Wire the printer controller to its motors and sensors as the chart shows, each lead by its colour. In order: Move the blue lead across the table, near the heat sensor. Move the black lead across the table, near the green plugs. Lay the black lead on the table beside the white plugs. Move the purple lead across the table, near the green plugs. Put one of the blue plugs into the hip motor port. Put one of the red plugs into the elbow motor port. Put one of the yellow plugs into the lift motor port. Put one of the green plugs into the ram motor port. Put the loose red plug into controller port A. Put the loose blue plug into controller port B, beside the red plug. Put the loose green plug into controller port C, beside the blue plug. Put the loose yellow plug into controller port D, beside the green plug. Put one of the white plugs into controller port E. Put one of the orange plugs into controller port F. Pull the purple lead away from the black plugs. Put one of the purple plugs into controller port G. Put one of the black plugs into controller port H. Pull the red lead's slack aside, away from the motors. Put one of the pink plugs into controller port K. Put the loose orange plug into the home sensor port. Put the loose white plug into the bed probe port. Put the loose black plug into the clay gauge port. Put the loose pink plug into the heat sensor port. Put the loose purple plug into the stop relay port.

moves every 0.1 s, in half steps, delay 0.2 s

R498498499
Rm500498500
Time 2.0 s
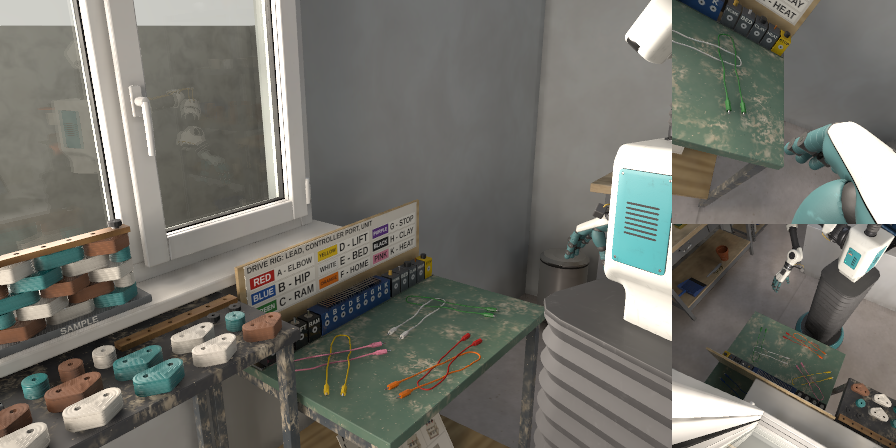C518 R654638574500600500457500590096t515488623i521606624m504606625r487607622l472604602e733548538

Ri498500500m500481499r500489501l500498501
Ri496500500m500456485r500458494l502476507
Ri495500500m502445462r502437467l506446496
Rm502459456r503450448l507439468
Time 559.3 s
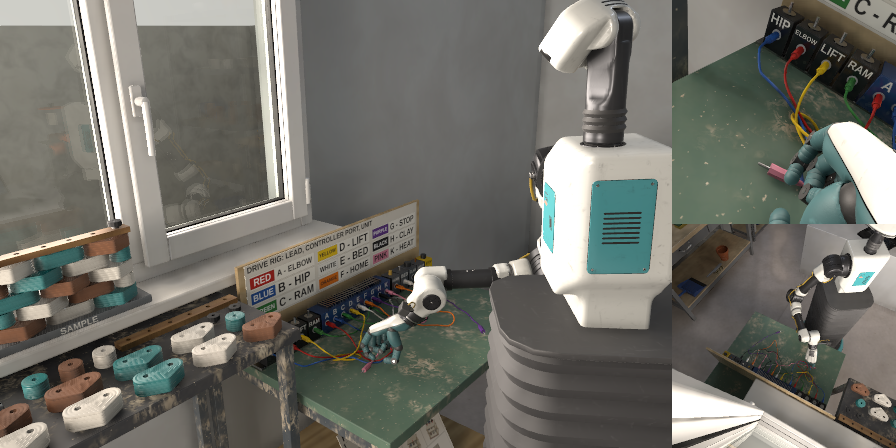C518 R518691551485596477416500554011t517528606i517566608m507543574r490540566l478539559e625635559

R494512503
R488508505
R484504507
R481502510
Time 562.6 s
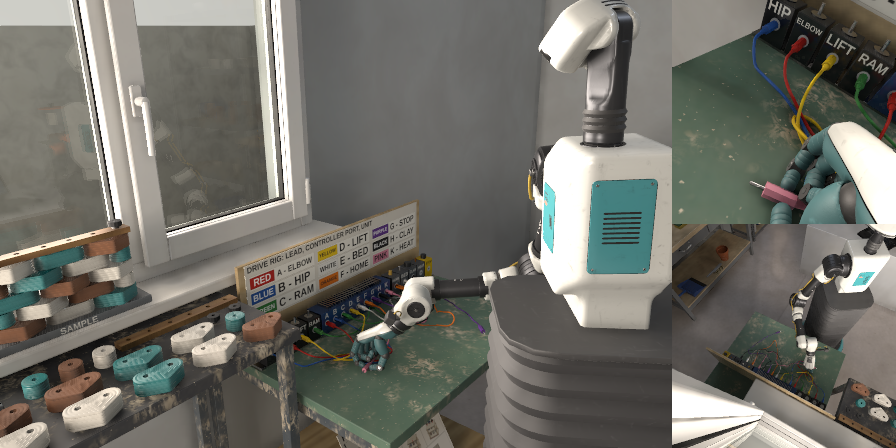C518 R511699556485596477416500554002t517533607i519558608m507543574r490540566l478539559e617638556

Rt503523486i505479486m500500497l501500497
Rt503522487m500500497r500500497
R501496498m500500497r500500497l501500498
R500486500m500500497l501500498
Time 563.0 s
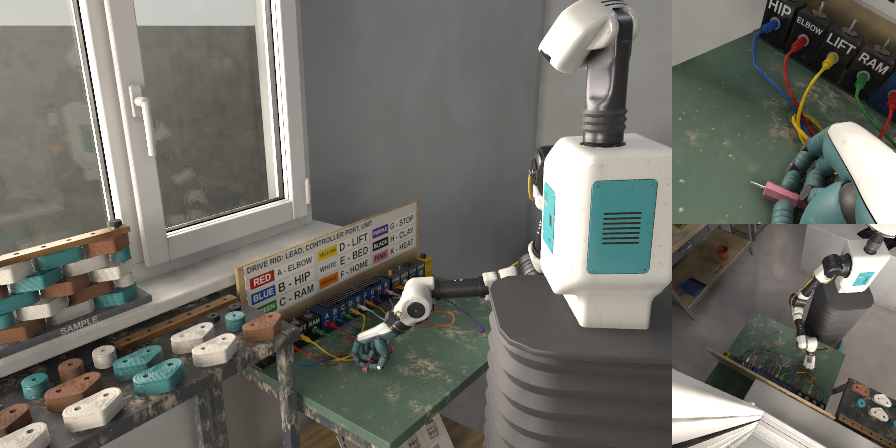C518 R511699556486596477416500554000t518535605i519556606m507543571r490540563l479539557e617638556

R501472503497504501500m500500497r500500497l500500498
R503452515491512499500
R510438531486522496500m500500497r500501497l500500498
R515428550481534493500
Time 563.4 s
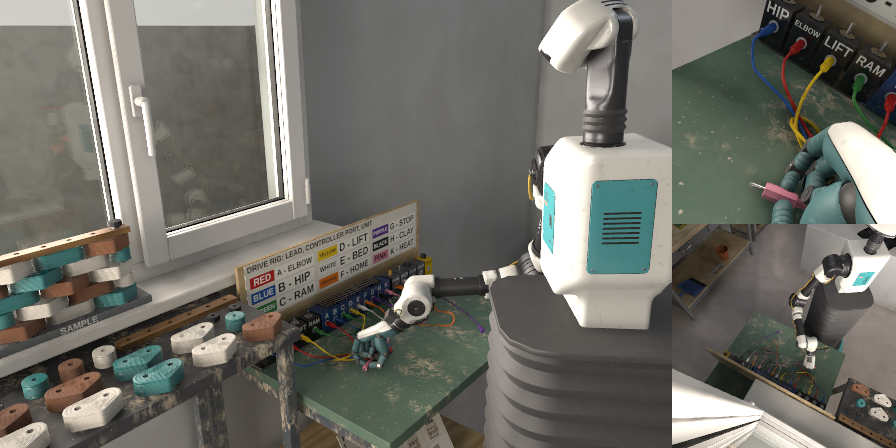C518 R511696556485596476417501555000t517535605i519556607m507543567r490540560l479539554e618636559

R519428564475546490500
R521430572472554488500m500501498r500501498l500501499
R523434573475556488500
R525436572479560488500
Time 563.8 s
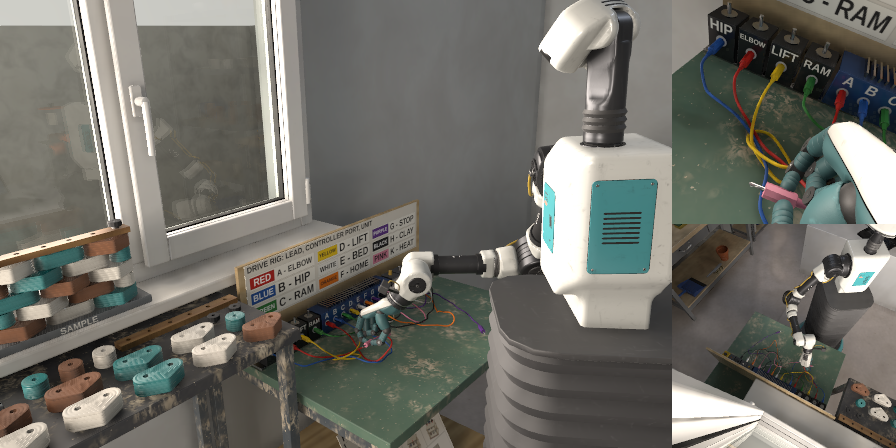C518 R514683567482592466433514573000t517535605i519556607m507543564r490541558l479539553e619625574

R527438573481562489500m500501499r499502499l500501499
R528440572484564491500
R528444567486564492500
R526452559487562495500
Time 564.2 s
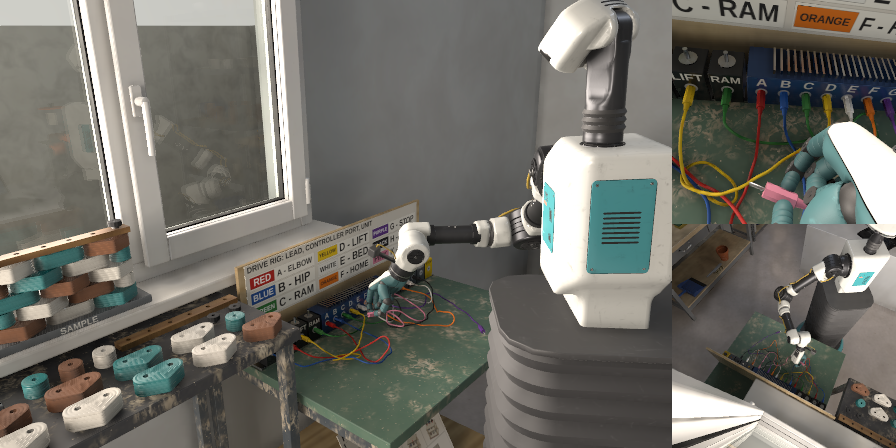C518 R519671581473589462469530590000t517535605i519556607m507545563r490542556l478541551e619611587

R522462550489558496500
R518474540492550498500
R514482529494540499500
R511490518496526500500
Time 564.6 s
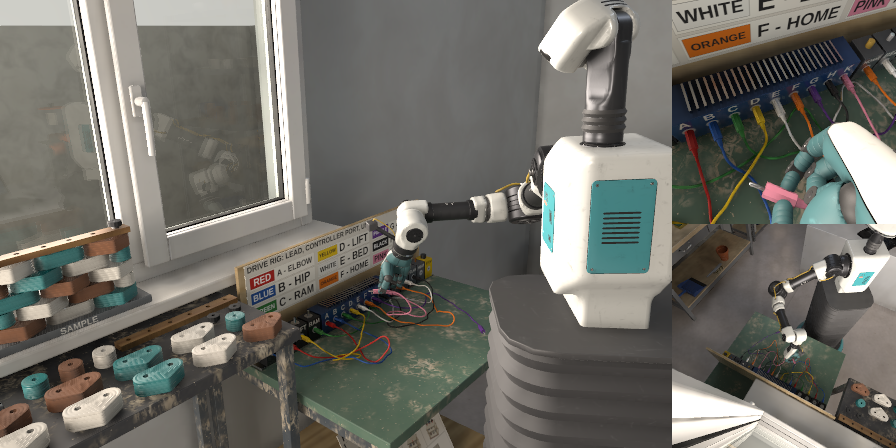C518 R523662593462587468510538592000t517535605i519556607m507545562r490543556l478541551e618600593

R506492510497516501500
R504496505
hold
hold
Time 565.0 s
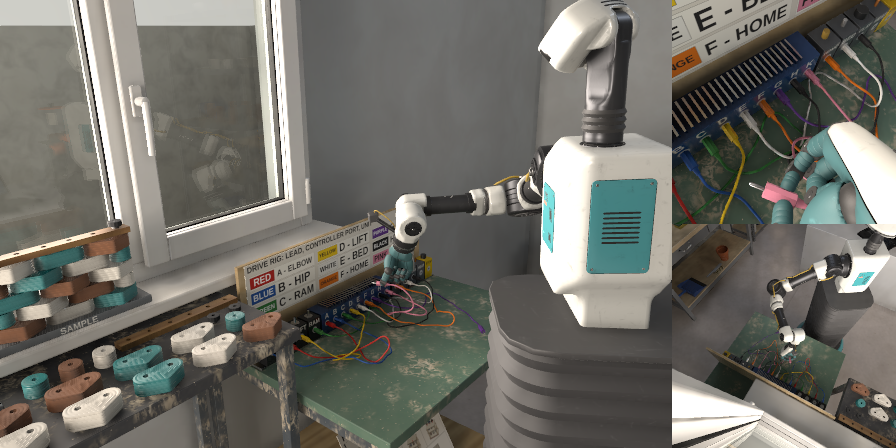C518 R525660597456586473525541588000t517535605i519556607m507545562r490543556l478541551e618598594

hold
B499499500
B497497501
B495493502
R501496498500502500500 B492489504
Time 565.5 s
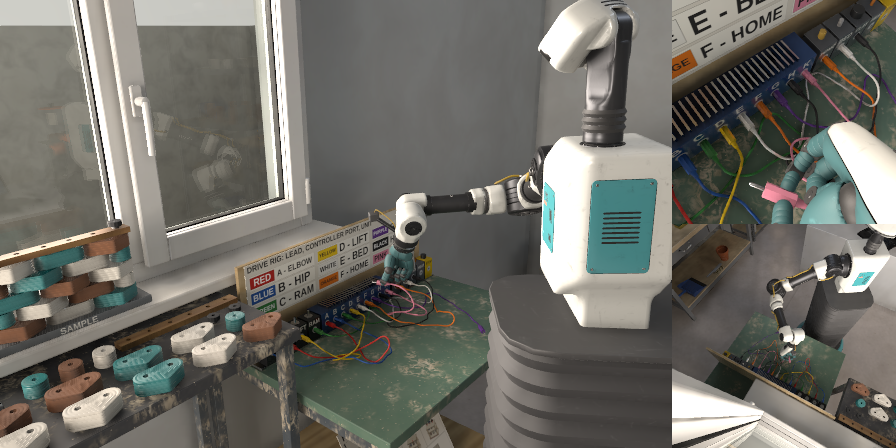C518 R525660597456586473525540588000t517535605i519556607m507545562r490543556l478541551e619598594

B488485505
B485482506
B483478506
B480475507
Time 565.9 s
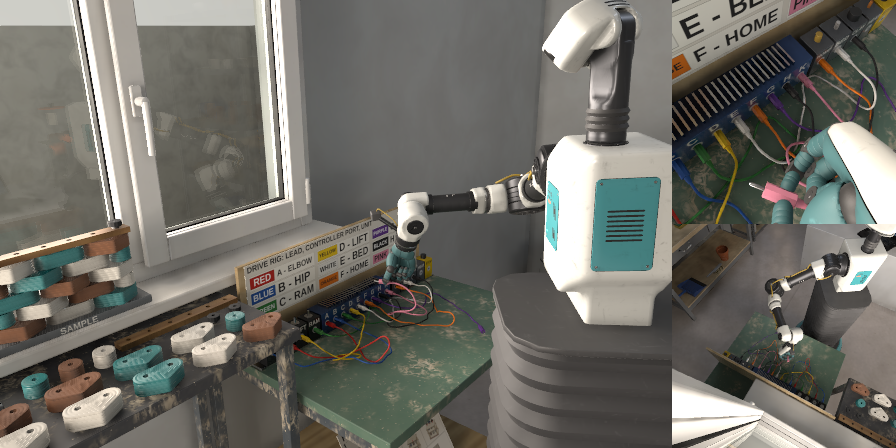C518 R528661601457586473525540588000t517535605i519556607m507545562r490543556l478541551e622598599

B478472508
B476470510
B474468510
B473466511
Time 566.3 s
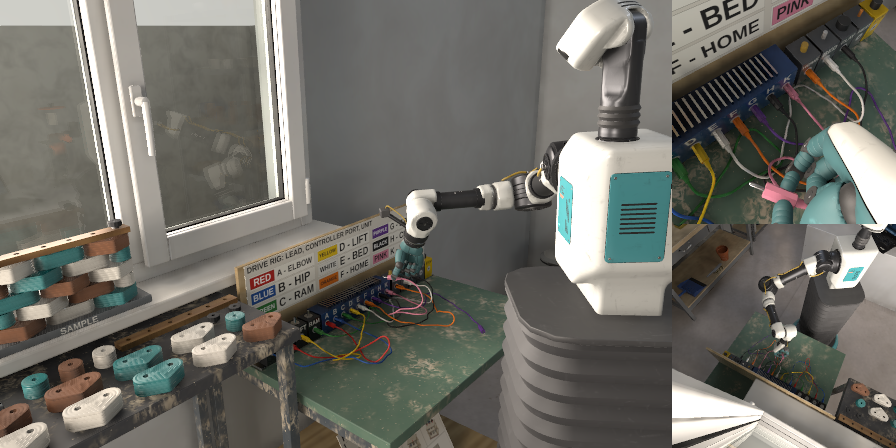C518 R536660608457586472523540589000t517535605i519556607m507545562r490543556l478541551e630598609

B472465511
B472464511
B471464511
B471463511
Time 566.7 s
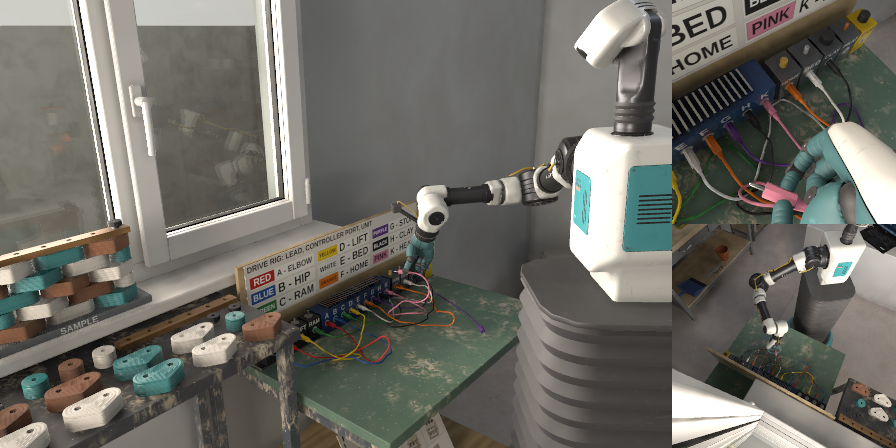C518 R545660618458586470520540589000t517535605i519556607m507545562r490543556l478541551e639598622

B471464511
B472464511
B474466511
B475467510
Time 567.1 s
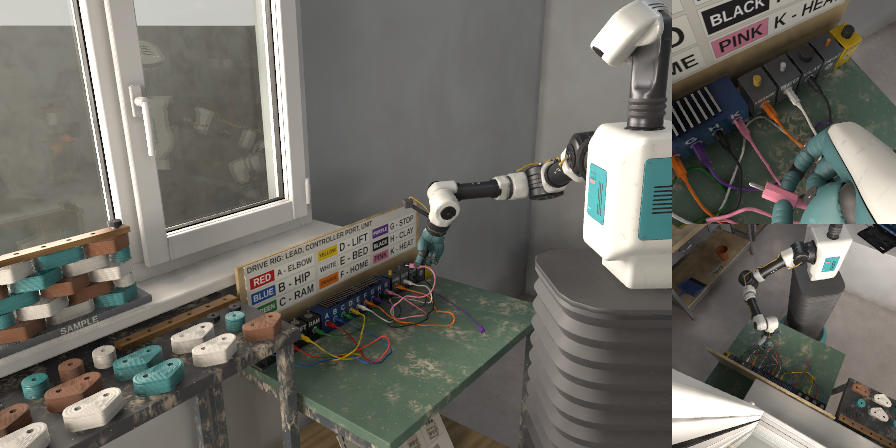C518 R554660628459586469517541590000t517535605i519556607m507545562r490543556l478541551e648598636

B476470509
B478473508
B480475508
B483478507
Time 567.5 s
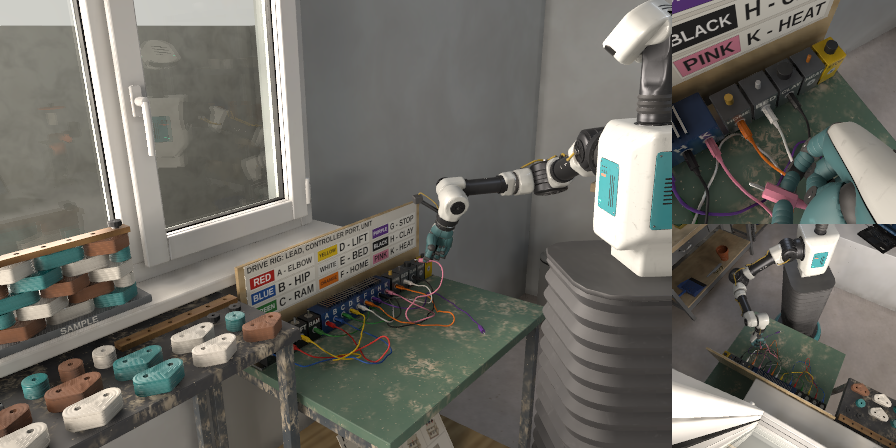C518 R562660638460586468515540590000t517535605i519556607m507545562r490543556l478541551e656598648

B485481506
B488485505
B491489504
B494493502
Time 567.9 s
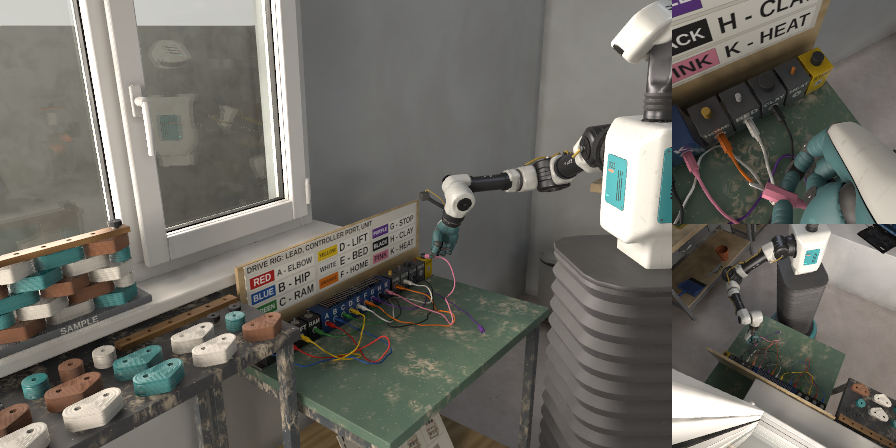C518 R567660645460586467513541591000t517535605i519556607m507545562r490543556l478541551e660598655

hold
hold
hold
hold
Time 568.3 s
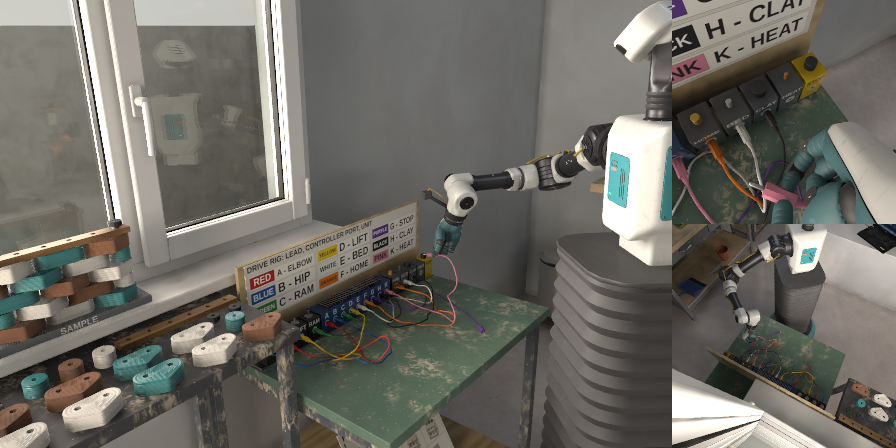C518 R569660647461586467512540591000t517535605i519556607m507545562r490543556l478541551e661598657

hold
hold
hold
hold
